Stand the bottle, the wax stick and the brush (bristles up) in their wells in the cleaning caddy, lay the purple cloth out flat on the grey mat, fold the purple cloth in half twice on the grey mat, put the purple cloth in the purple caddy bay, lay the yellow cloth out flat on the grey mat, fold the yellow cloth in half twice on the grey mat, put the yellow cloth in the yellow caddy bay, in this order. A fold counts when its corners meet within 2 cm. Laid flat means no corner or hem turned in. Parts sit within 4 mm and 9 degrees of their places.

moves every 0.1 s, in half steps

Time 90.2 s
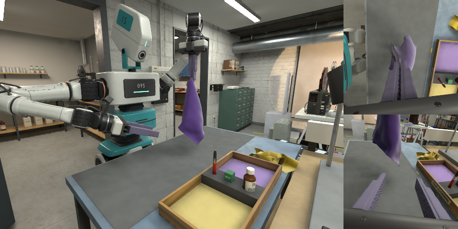C512 R483552415585531542544499410064e353512388 L527500459500600500587500451002e536452531

R488502490501498498500 L478504490500470500500
R488502490503498497500 L478502492500468500500
R488500490 L478502492499468502500
R488500490501500496500 L478502492499468502500e480486496
R488502490 L478504492500468500500
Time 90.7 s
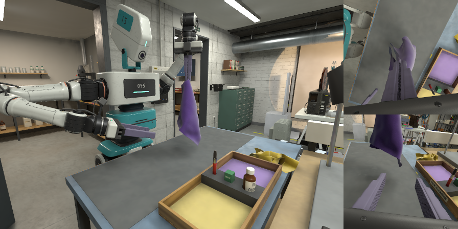C512 R480552412586528543545499411064e350512391 L521501456500600500598500480002e532449529

R488502490501500498500 L478502492500468500500e489494491
R488502490503500497500 L478502492500468500500e499500489
R489504491 L479502491500468500500
R488502490501498498500 L478500492500470500500
R486502491503498497500 L477500494500470500500e494496492
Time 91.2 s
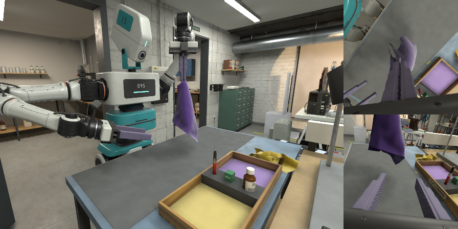C512 R476552410586526544546500411064e348512393 L515501454500600500599500510002e528447527

R486502491 L477504494499468502500
R489502491500500497500 L479506494499468502500e496500492
R491502492500500497500 L479504494500468500500e499502489
R491502495501500498500 L479504491500468500500e501502486
R492502494501500498500 L479506491502468501500
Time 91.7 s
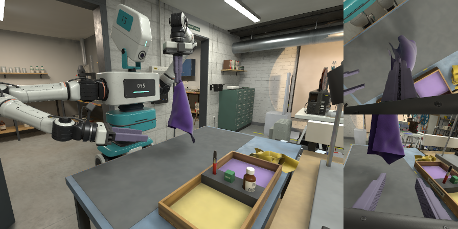C512 R473553408587523544546499411064e346511394 L508502452500600500591500540002e528447524

R493502497501498498500 L479506491500468500500e496500486
R491502498501498498500 L480506489499468502500
R491504495501500498500 L482506490499470502500e496500489
R491504495503500497500 L481506492500470500500e499502486
R493502497 L481506492500468500500e500504484
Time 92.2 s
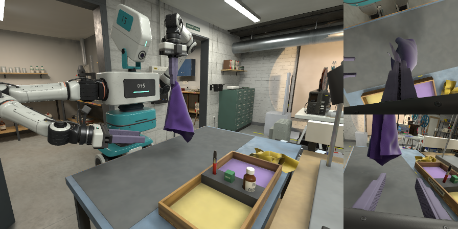C512 R471554407587521545546500411064e346511395 L503504450500600500577500564002e527447520

R494502495 L479506491500468500500
R493502497500498497500 L478506492500468500500e494500488
R493502497 L479504494500468500500e499504486
R493504497501500498500 L481506492500468500500
R493502497501500498500 L479508491499468502500e494500488
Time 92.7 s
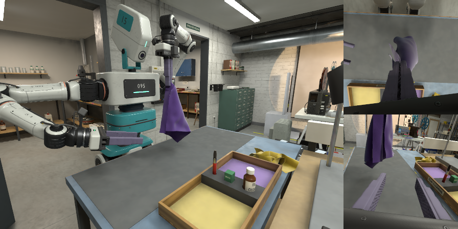C512 R469554406587519546547500412064e345511396 L497506448500600500551500586002e525447517

R493502497501500498500 L481508492499470502500e501506486
R493502497501500498500 L487512494500472500500
R494502498 L494518498500480500500
R496500499501500498500 L497524503500486500500
L506532508
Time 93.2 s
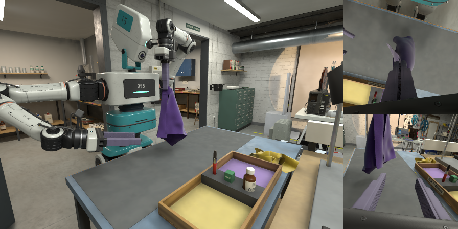C512 R467555405587517546547500412064e344511396 L495511447500600500533500594002e525447515

R498500499 L515536510
L520534511500498500500
L521530515
L526526519500500500500
L532522521
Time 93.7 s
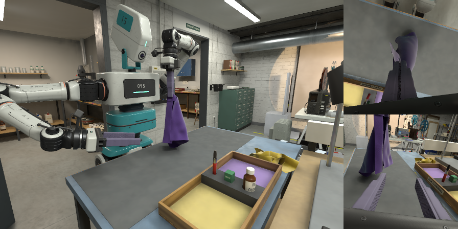C512 R467555405587517546547500412064e344511397 L501519451500600499532501595002e531450519

L538518523
L539516524e522508530
L539514524
L539512524
L539514524
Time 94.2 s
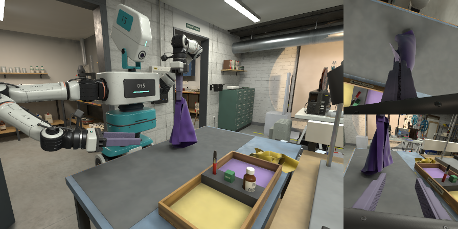C512 R467555405587517546547500412064e344511396 L510523457500600499532501595002e537454527

L539516524
L539518524
L538520520500502500500e514514527
L537526517
L534528515501504498500
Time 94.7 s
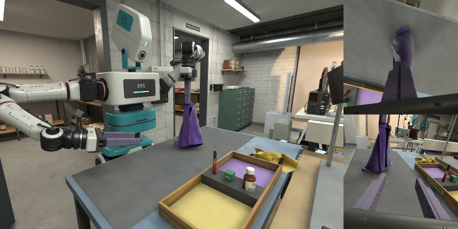C512 R467555405587517546547500412064e344511396 L522530464500600499534501594002e543459535

L533532514501504498500
L533532514500504500500
L533532514500506500500
L533532514
L533532514501504498500
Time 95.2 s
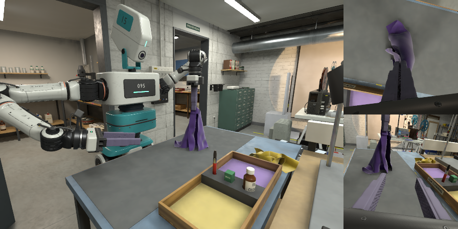C512 R467555405587517546547500412064e344511396 L530538467500600500538500593002e548465540

L534532515500506500500
L534532515498506499500
L533532514498504499500e509516518
L528528510500504500500
L525524507500504500500
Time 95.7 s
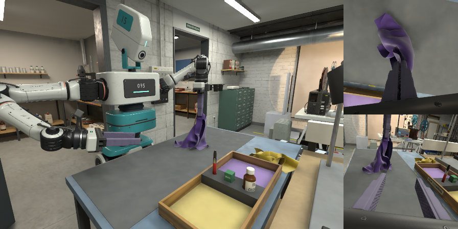C512 R467555405587517546547500412064e344511396 L540547471500600499543501590002e551471544

L519518505
L510510503
L504504501
hold
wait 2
L500502503500498500500
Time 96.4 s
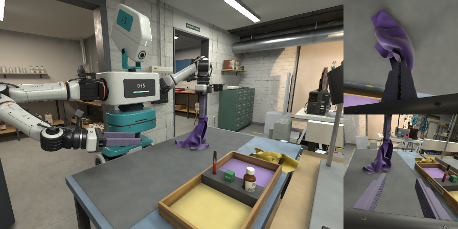C512 R467555405587517546547500412064e344511396 L542549471500600499543501590002e552473545

L503506505500494500500
L507512511500488500500
L510518516500482500500
L513522519500476500500
L516524521500474500500e510528519
